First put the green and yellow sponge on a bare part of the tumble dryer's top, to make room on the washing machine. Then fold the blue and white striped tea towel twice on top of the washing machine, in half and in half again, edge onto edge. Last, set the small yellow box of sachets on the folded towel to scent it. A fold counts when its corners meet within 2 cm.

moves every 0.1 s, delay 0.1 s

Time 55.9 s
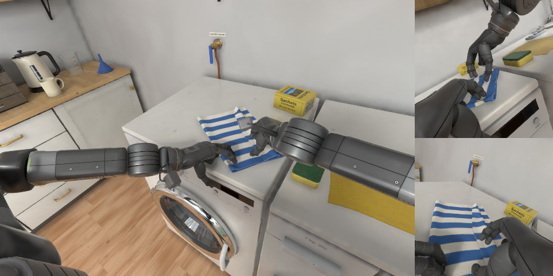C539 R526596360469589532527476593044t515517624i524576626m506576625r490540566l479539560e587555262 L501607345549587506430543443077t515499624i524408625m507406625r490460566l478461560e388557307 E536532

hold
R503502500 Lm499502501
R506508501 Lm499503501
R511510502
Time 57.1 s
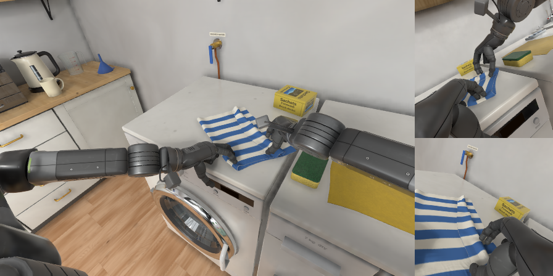C539 R540600365477593530527477594045t519516624i524576626m506576625r490540566l479539560e589554261 L501607345549587506430543444078t515499624i524408625m506405625r490460566l478461560e388557307 E536532

R522498505499501495500t493502500 Lm499508500
R521494505500501496500t493502500 Lm499509500
R520490504t493503500 Lm499510500
R517488504t498501500
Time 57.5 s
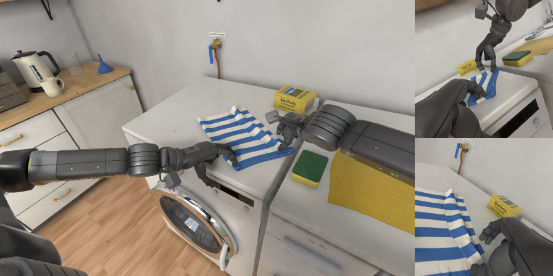C539 R549599367482594528527478594044t514517625i524576626m506576625r490540566l479539560e589552261 L501607345549587506430543444078t515499624i524408625m506405625r490460566l478461560e388556307 E536532

R517488504500500500500t502500500 Lm499509500
R515485503t503499500 Lm500509500
R513481502t503499500
R508479501
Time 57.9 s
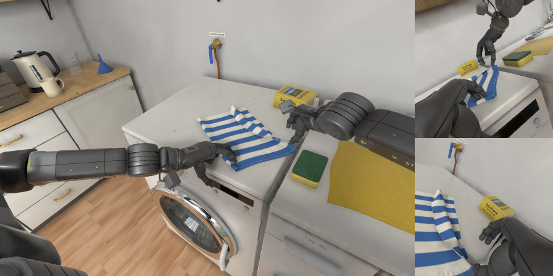C539 R557594369483595528527478594044t513518625i524576626m506576625r490540566l479539560e590550260 L501606345549587506430544444077t515499624i524408625m506407625r490460566l478461560e387557307 E536532

R503480500
R500485499
R499492499 Lm499508500
hold
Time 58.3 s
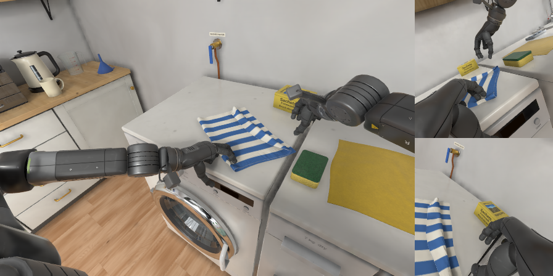C539 R559588370483594528527478594044t515517625i524576626m506576625r490540566l479539560e590547259 L501606345549587506430544444076t515499624i524408625m507408625r490460566l478461560e387557307 E536532

hold
R499500498
R489502493501499503500
R477506487502498507500
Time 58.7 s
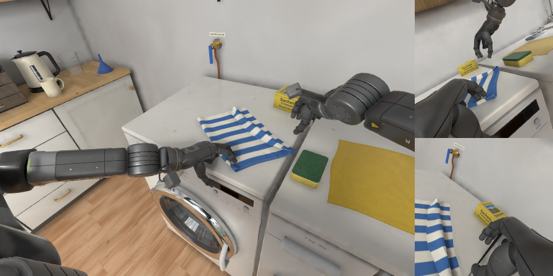C539 R558587370482594528527477594044t515517625i524576626m506576625r490540566l479539560e590547259 L501606345549587506430544444076t515499624i524408625m506408625r490460566l478461560e387557307 E536532

R469510483
R467513484
R475516488
R487518493
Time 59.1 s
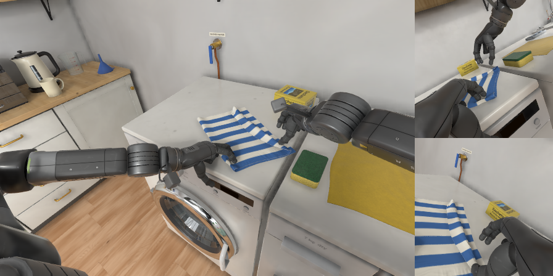C539 R545592364476593529527477594044t515517625i524576626m506576625r490540566l479539560e592549259 L501606345549587506430544444076t515499624i524408625m506408625r490460566l478461560e387557307 E536532

R498517497 Lm499507500
R502514499
R509507503
R516502507
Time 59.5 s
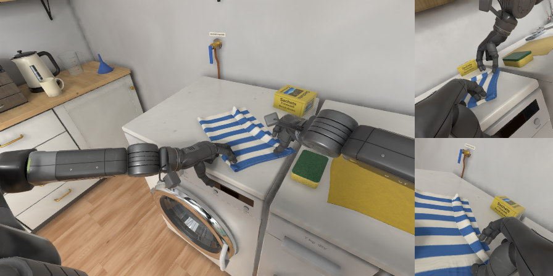C539 R544599363476593529527478594044t515517625i524576626m506576625r490540566l479539560e591553259 L501606345549587506430544444076t515499624i524408625m506408625r490460566l478461560e388557307 E536532

R520499509 Lm499506500
R519499510
R510498512
R501499513
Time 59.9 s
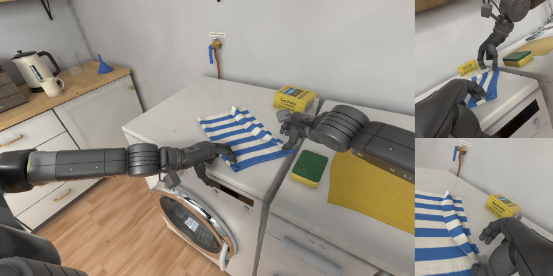C539 R552599367476593529527478594044t515517625i524576626m506576625r490540566l479539560e591553259 L501606345549587506430544444076t515499624i524408625m506409625r490460566l478461560e387557307 E536532

R497500511 Lm500505501
R498501508
R499502504
R500503500
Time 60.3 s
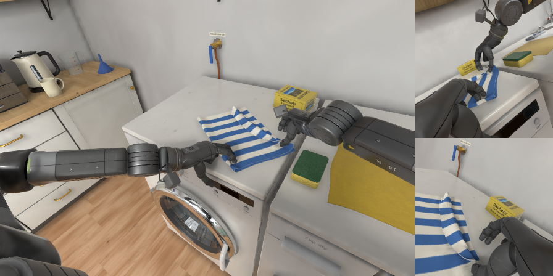C539 R551600372476593529527478594044t515517625i524576626m506576625r490540566l479539560e587554262 L501606345549587506430544444076t515499624i524408625m506408626r490460566l478461560e388557307 E536532

R501503499
Lm499505500
hold
R500503499t499499500
hold
R497503496501501500500t498499500 L496502500
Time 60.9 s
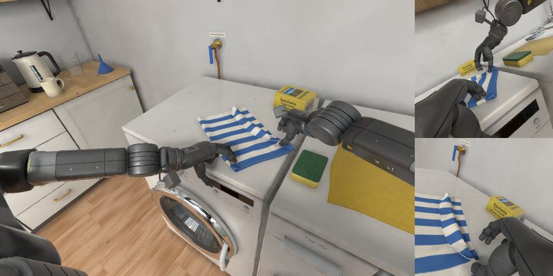C539 R551600372476593529527478594043t516518624i524576626m506576625r490540566l479539560e587555263 L501606345549587506430544444076t515499624i524408625m506408625r490460566l478461560e388557307 E536532

R494503493501502500500 L492502502499500502500
R492502490500503500500t499497500 L488502504
R490502489500503499500t499495500 L486501504499501501500m499505500
R489502487500503499500t499494500 L484501505
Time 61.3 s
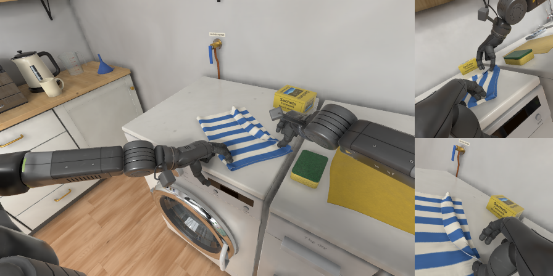C539 R548600370477593530530478593041t515521624i524576626m506576625r490540566l479539560e588554262 L498606347549587506429543444076t515499624i524408625m507407625r490460566l478461560e386557305 E536532

R487502485501503499500 L483501505
R486501483501504499500t499493501 L483501504499501502500e493501488
R485501482501504499500t499493501 L483501504
R484502481501504499500t499493501 L483501504499501501500
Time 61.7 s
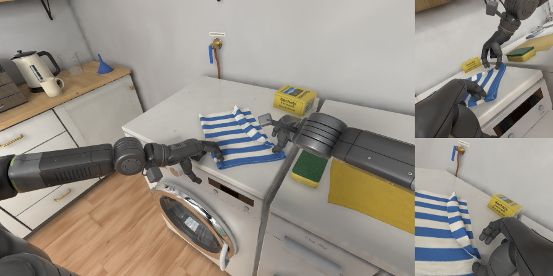C539 R543599364480593532534476591042t515519624i524576626m506576625r490540566l479539560e589553261 L491606349548588504428542445076t515499624i524408625m507407625r490460566l478461560e383556300 E536532

R483502480501504499500t499493501 L482501504499501501500
R483502479501504499500t499493501 L483501503
R482502478501504499500 L484501503499501501500
R481502478502504499500t498493501 L485501502499502502500
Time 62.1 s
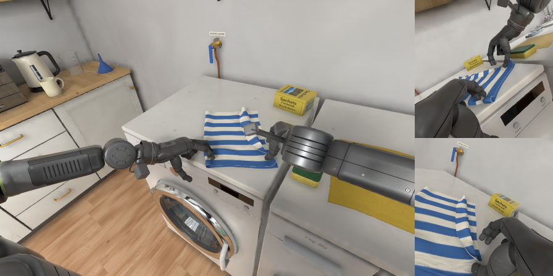C539 R537599358482592534538475589043t515518624i524576626m506576625r490540566l479539560e590553260 L485606350548588504427542446076t515499624i524408625m507407625r490460566l478461560e380557295 E536532

R481503478502504498500 L486501501
R481503478502504498500 L488501500499501501500
R482503478501504498500t498493500 L489501500499501501500
R482503479502504498500t498492500 L490501500499501501500
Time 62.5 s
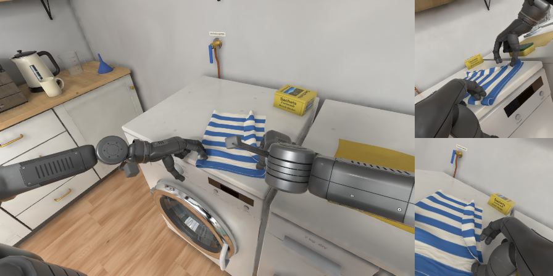C539 R529599348487592538543471585043t515518625i524576626m506576625r490540566l479539560e588553261 L479606351547588502426541447077t515499624i524408625m507407625r490460566l478461560e379559291 E536532

R484503480502504498500e491507505 L491501499499501501500m498506500
R485503481502503499500e492514504 L493501498
R486503482502503499500e491513505 L494501498499501501500
R487503484501503498500t497492500e491508505 L495501498
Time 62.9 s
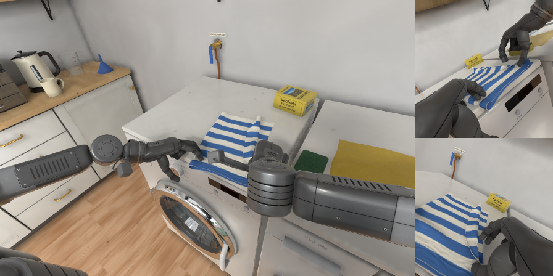C539 R523599341490591541547468582043t516518624i524576626m506576625r490540566l479539560e586555263 L476606351547588501425541448076t515499624i524408625m506407625r490460566l478461560e378561289 E536532

R490503487501502498500 L496501498
R494502492501501499500t497491500 L497501499499500501500
R498503496
Rt497491500 Lm500507500
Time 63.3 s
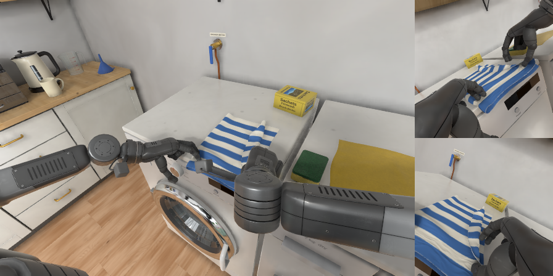C539 R519599338493590543549466580044t516517624i524576626m506576625r490540566l479539560e583557265 L475606351547588500424540449077t515499624i524408625m506407625r490460566l478461560e378561288 E536532

hold
hold
Rt496492500 L501494498
L504487497499501501500
L513483493498505501500
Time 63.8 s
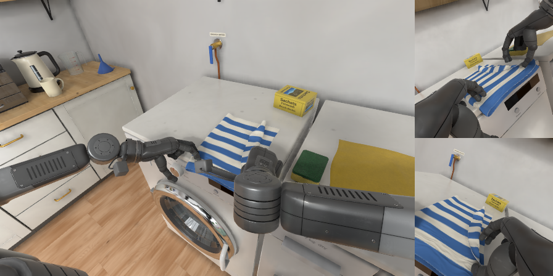C539 R519599337493590543549466580044t515517624i524576626m506576625r490540566l479539560e583557265 L475605350546589500424540449074t515499624i524408625m506412625r490460566l478461560e377561288 E536532

L523483487496510501500m500496500
R501503498 L532488481495512501500m500494500
L536494478496512501500
Rt497492501 L535500478496512501500
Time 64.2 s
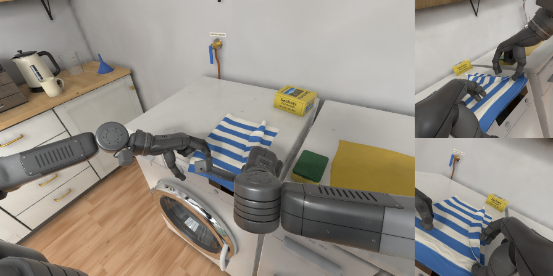C539 R519599337493590543549466580044t515517624i524576626m506576625r490540566l479539560e583557264 L485600344544589489417536458076t515499624i524408625m506409625r490460566l478461560e380559294 E536532

L531504481496512501500
L522508486497509501500
L514511491498505500500
L506512495499502500500
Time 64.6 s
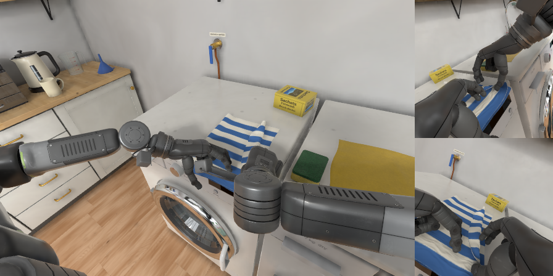C539 R519599337493590543549466580044t515517625i524576626m506576625r490540566l479539560e583557264 L496602337540589478411533469076t515499624i524408625m506408625r490460566l478461560e386556305 E536532

Rt497489500i500502500m500503500 L502510498
R500500501 L500506499
R501498505t497488500i500503500
R501498512t497487499i500504500m500503500 Lm500500501
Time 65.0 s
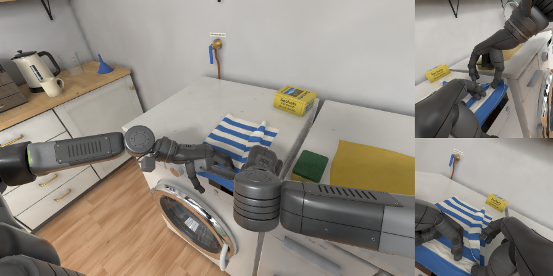C539 R519598338493590542549466580050t514513625i524578626m506579625r490540566l479539560e583557265 L497605336541589478411533470077t515499624i524408625m507407625r490460566l478461560e388556307 E536532

R502499519t499490499m500503500 L500502498
R505499523501500499500t500492499i500504500m500504500 L500502497
R509499524503500499500t501496499i500503500m500503500 L500502497m499501501
R514499524504500499500t502499500 L500502496m499502501
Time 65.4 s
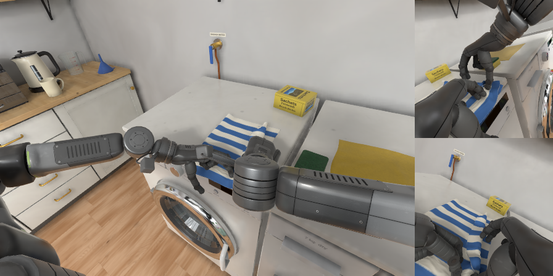C539 R520597346494590543548465580067t512501624i524583626m506583625r490540566l479539560e581556266 L496605336541589478411534469077t515499624i524408625m507406625r490460566l478461560e388556307 E536532

R517500524504500499500t502502500m500501500 L499502496m499503501
R519499524504500499500t501504501 L499502496m500504501
R519499524504500498500t500506501
R519499525504500498500t499507501 Lm500506500
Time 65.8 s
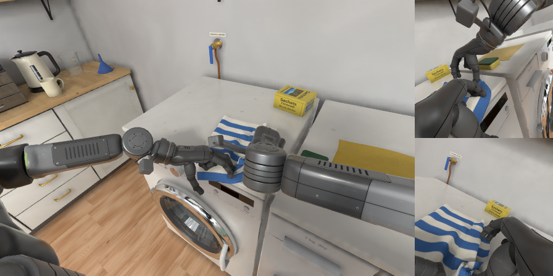C539 R526597356494588547548461579069t516500624i524584626m507584625r490540566l479539560e581556266 L496605335541589478411534469078t515499624i524408625m506403626r490460566l478461560e387556306 E536532

R520500526504500498500t497510500 Lm500509500
R521500526505500499500t496512500 Lm500511500
R522500526505500499500t496513500 Lm500512500
R522499527505500498500t495515500 Lm500514500
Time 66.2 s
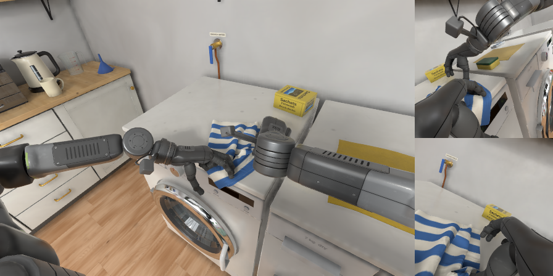C539 R533597367495586551547457577067t517502624i524584626m507584625r490540566l479539560e580557266 L496606335541589478411534469079t515499624i524408625m506401625r490460566l478461560e387556306 E536532

R522499528504500498500t496514500 Lm500514500
R519499526t497509500 Lm500514500
R518498525t501498500 Lm500513499
R517498524t502494500
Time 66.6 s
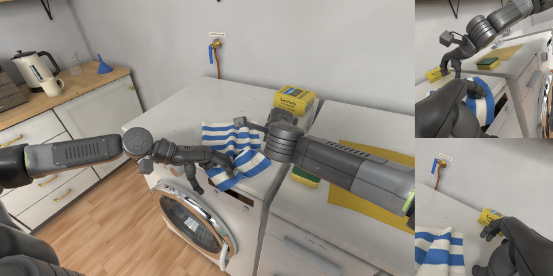C539 R542597378496584553546454576053t513516624i524584626m507584625r490540566l479539560e577558267 L496605335541589478411534469077t515499624i524408625m507406625r490460566l478461560e387556306 E536532

R518498523 Lm499512500
R519498520
R521497517
R522496511501500500500 Lm498510500
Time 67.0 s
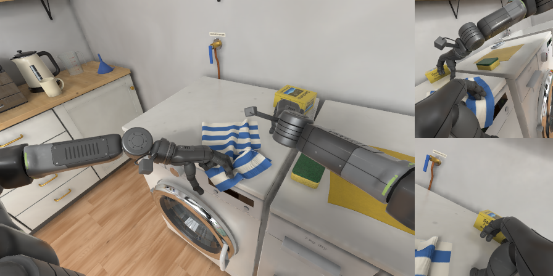C539 R550597388496584554546454576059t515510624i524584626m507584625r490540566l479539560e570559270 L496605335541588478411534470076t515499624i524408625m507409625r490460566l478461560e387556306 E536532

R523494505
R523492499 Lm498509500
R520488495
R512481491 Lm498509501
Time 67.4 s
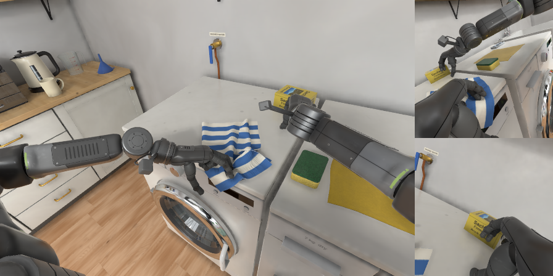C539 R559595390496584554546453576059t515510624i524584626m507584625r490540566l479539560e571558270 L496605335541588478411534470076t515499624i524408625m507409625r490460566l478461560e387556306 E536532

R503475488
R493476486 Lm498508501
R488481486 L499503498
R490488490
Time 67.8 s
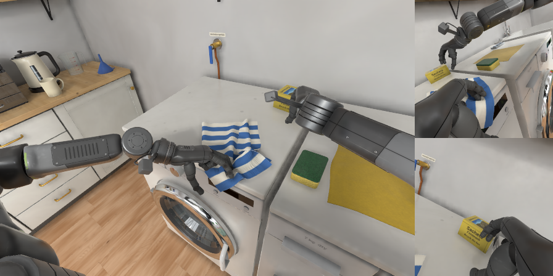C539 R559586386496584554546453576059t515510624i524584626m507584625r490540566l479539560e578553267 L496605335541588478411534470076t515499624i524408625m506409626r490460566l478461560e387556306 E536532

Lm498507500
hold
hold
hold
L499495498t500497500i500504500m499507500
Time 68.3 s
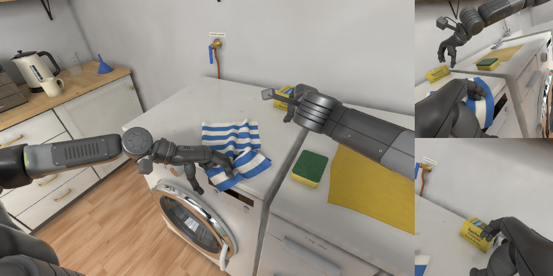C539 R557584384496584554546453576059t515510624i524584626m507584625r490540566l479539560e579551266 L496605335541588478411534470076t515499624i524408625m506409625r490460566l478461560e387556306 E536532

R498499498 L499487499t500495500i500507500m500506500
R492498491499499500500 L499478504500498501500t500495500m501505500
R485498482498499501500 L498473509502495501500t500495500i500504500m501501500
R476499472496498502500 L499468519503492502500t500497500m500502499
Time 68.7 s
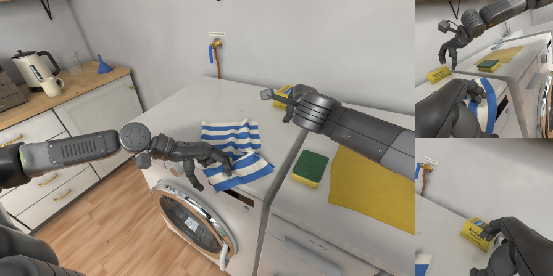C539 R557584384496584554546453576059t515510624i524584626m507584625r490540566l479539560e580551266 L496602335540589478411533469067t515496624i524413625m506415625r490460566l478461560e386556304 E536532

R468500466495497502500e510498495 L501467529503489502500t500492500i500504500m500504499r500500498l501500499
R464501462495496502500 L505475541503487502500t500499500i500501500m500501500r500500499l501500500
R464503462494496502500 L508488548504486503500t500499500i500499500m500498500r500500501
R467503466494497502500 L511495552504485504500t500502500r500500501
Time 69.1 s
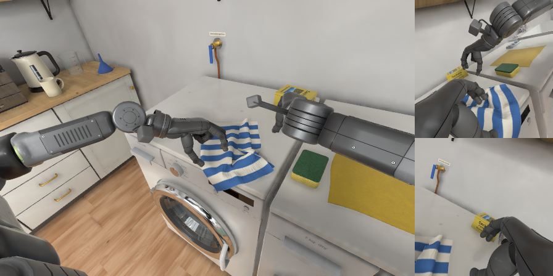C539 R544584370492587549543459580059t515510624i524584626m507584625r490540566l479539560e585549263 L496589348541591488416532457056t515489624i524417625m506418625r490460565l479461559e388555307 E536532

R472507471495498502500 L511499549504485503500
R481514479497498501500 L509507539504488502500e517494519
R489521486 L506514527503492502500e512495513
R495521492 L503518513502496501500e507497507
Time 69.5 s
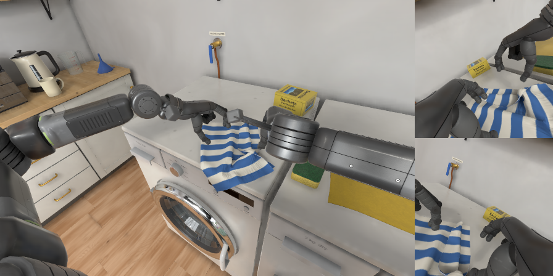C539 R532587359488590543542465584059t515510624i524584626m507584625r490540566l479539560e586549262 L499588367538592499423531444060t515491624i524416625m506415625r490460566l479461560e396552316 E536532

R496520495e498520502 L501519504501498501500
R498516497e499524501 L500517499
R499515497e499521500 L500515499
R499507495500501500500 L502507501
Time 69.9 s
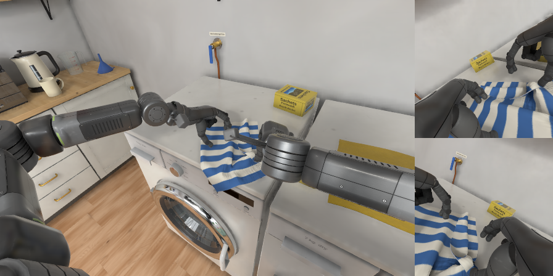C539 R530597356488590542541466585059t515510624i524584626m507584625r490540566l479539560e586556262 L501597373536593503426531440060t515491624i524415625m506415625r490460566l479461560e398552318 E536532

R496502491 L503501505
R492502488500502500500t499497500 L505502508
R490502486500502500500 L506501511
R489501484500503499500t499495501 L506501512
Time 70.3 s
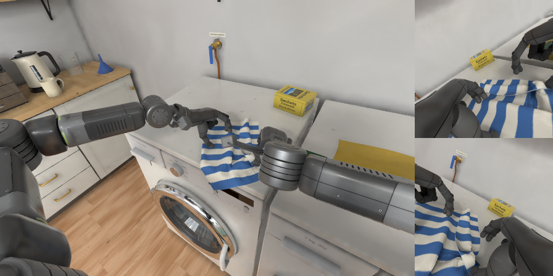C539 R528598354489590542543466584056t516513624i524584626m507584625r490540566l479539560e586559263 L502599375537593503426531440060t516491624i524415625m506415625r490460566l479461560e400552320 E536532

R488501482t499494501 L507501513t498500500
R487501481500502499500 L507501513
R488502481500503500500t498492500 L507501513
R489502482499503500500 L507501512
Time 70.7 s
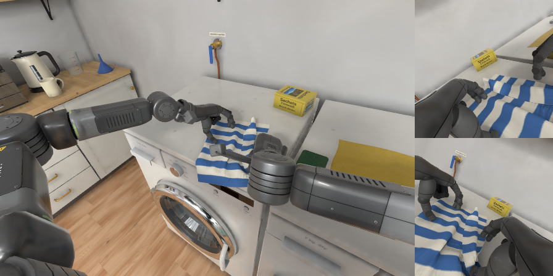C539 R524598347491590543545465582056t516513625i524584626m507584625r490540566l479539560e584558263 L505599381536593503426531440060t516490624i524415625m506415625r490460566l479461560e404551323 E536532

R490502484499502499500t498491500 L507501511t497501500
R491502486500502499500t498491499 L505501509
R493502488t497491499 L504501507
R495502492t497491499
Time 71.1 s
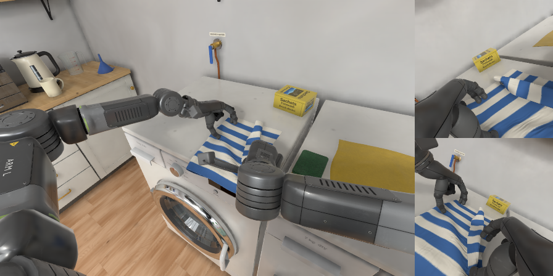C539 R520598342492590543548466581057t516512625i524584626m507584625r490540566l479539560e582558265 L507599385536593503426531440060t516491624i524415625m506415625r490460566l479461560e408551326 E536532

Rt497491499
Rt497491500
Rt497490500 Lt496500500
hold
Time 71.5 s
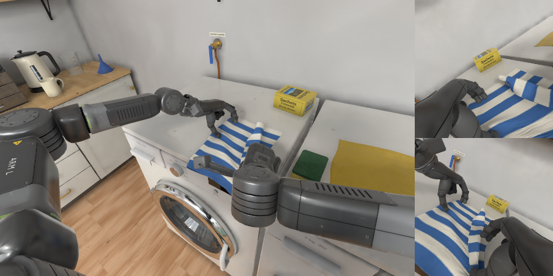C539 R518598340493590543549465580059t516510624i524584626m507584625r490540566l479539560e582559265 L508599387536593502426530440061t516491624i524415625m506415625r490460566l479461560e409551327 E536532

hold
hold
hold
R500495498 L500494499
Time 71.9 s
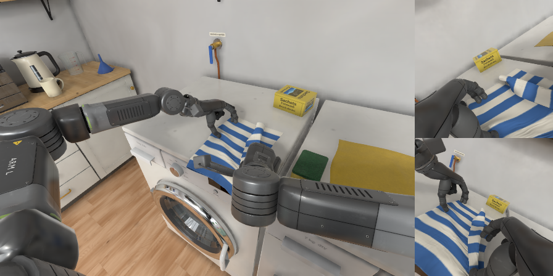C539 R518598340493590543549466580059t515510625i524584626m507584625r490540566l479539560e582558265 L508599387536593502426531440061t516491624i524415625m506415625r490460566l479461560e409551327 E536532

R500488497 L499486498t495499500
R497482494t497494499 L496481493t498499500
R494482489501500499500t501504500 L491482485501500499500t502500500
R490487484504500497500t502507500 L484483475502501497500t503500500
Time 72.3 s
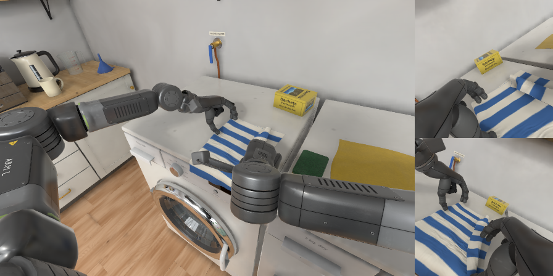C539 R518594338493590543548466581068t513501624i524584626m507584625r490540566l479539560e582556264 L507595386536593503426531440060t512491624i524415625m506415625r490460566l479461560e407550325 E536532

R488494482508499494500t502507500 L479486467503502496500
R487500480510498493500 L474492461504503493500
R487503480511498492500e488504506 L472498458506503491500
R488505481509499493500e487509506 L471501456507504490500
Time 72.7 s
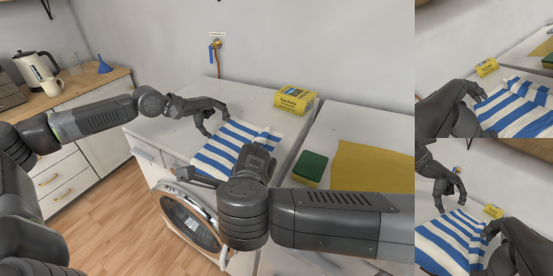C539 R514591332498586551545455577061t514508624i524584626m507584625r490540566l479539560e579554266 L499589374542590506427538443060t514490624i524415625m506415625r490460566l479461560e395553315 E536532

R488508482507499495500e485501506 L472502457506504490500e466516450
R490509484505499496500e484490506 L472504459506504490500
R492510487504500497500e485488506 L475507462506504491500
R496507492e490493504 L481514469504503494500
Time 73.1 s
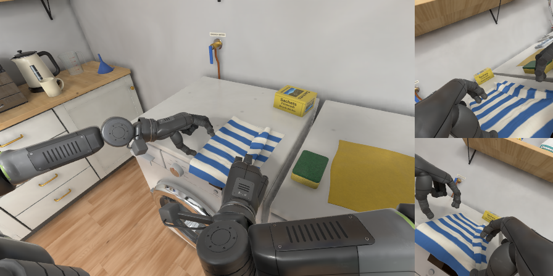C539 R509594325504580560539443572060t514509624i524584626m507584625r490540566l479539560e574554269 L487590357555582512431554452060t514490624i524415625m506415625r490460566l479461560e381560295 E536532

L486518476501501497500
R501500499500500500500 L491518484
R501499500 L495514490
L498508495
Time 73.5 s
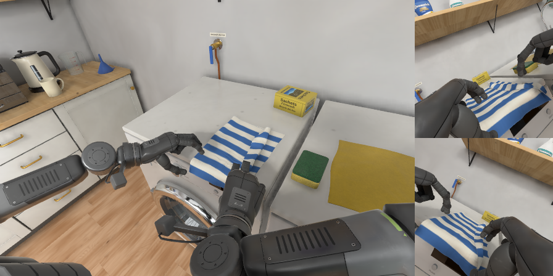C539 R508596324506578562538441571060t514509624i524584626m507584625r490540566l479539560e572552270 L480597347560578514433559455060t514490624i524415625m506415625r490460566l479461560e376569280 E536532

hold
hold
hold
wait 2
L500500500
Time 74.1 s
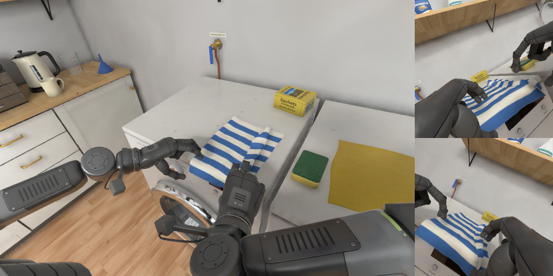C539 R508596324506578562538441571060t514509624i524584626m507584625r490540566l479539560e571552270 L479599346560579513433559455060t514490624i524415625m506415625r490460566l479461560e376570279 E536532

hold
hold
hold
R497503507 L503501503
R495507514 L505503507
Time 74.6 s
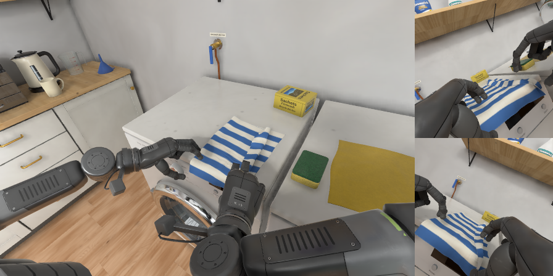C539 R508596324506578562538441571060t514509624i524584626m507584625r490540566l479539560e571552270 L479600346560579513433559455060t514490624i524415625m506415625r490460566l479461560e376570279 E536532

R495512516e489501504 L506507508
R497514513e489499504 L506510507
R499516508e490499503 L505511504
R501516504e492500502 L503511502
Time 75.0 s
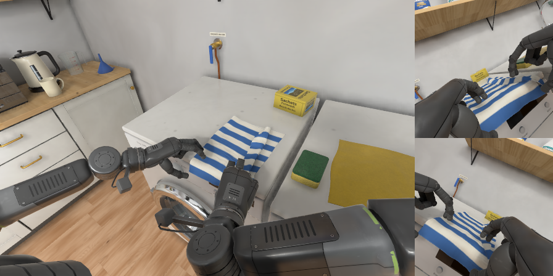C539 R506601330506578562538441571060t514509624i524584626m507584625r490540566l479539560e568552271 L481602349560579513433559455060t514490624i524415625m506415625r490460566l479461560e377571283 E536532

R501514501e493500502 L502510500
R501511500e495501502 L501509499
R503505502e498499501 L503504502
R506501504 L504501505
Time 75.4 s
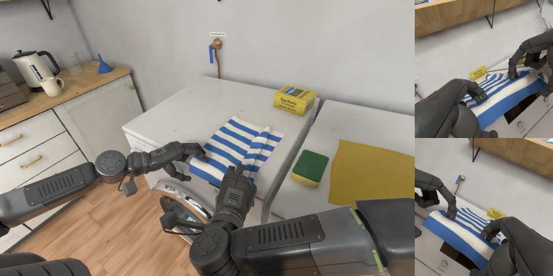C539 R506607331505578562538441571061t514509624i524584626m507584625r490540566l479539560e565552272 L482607350560579513433559455060t514490624i524415625m506415625r490460566l479461560e378573284 E536532

R508501506 L505500506m500501501
R508501506 L505500506
R509501506 L506500506m500502501
R509500506 L505499505
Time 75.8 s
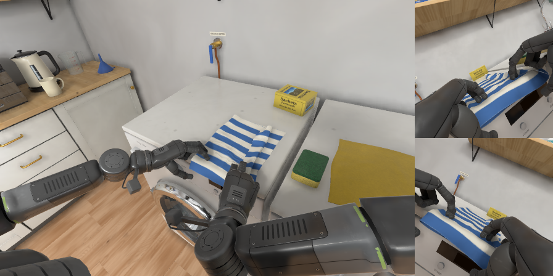C539 R508607333506578562538441571061t514509624i524584626m507586625r490540566l479539560e566551271 L483607352560579514433559455061t514490624i524415625m506414625r490460566l479461560e379573287 E536532

R506500504m499498501 L504500503
Rm499497501 L502500501m500502500
hold
Rm499496500 Lm500503500
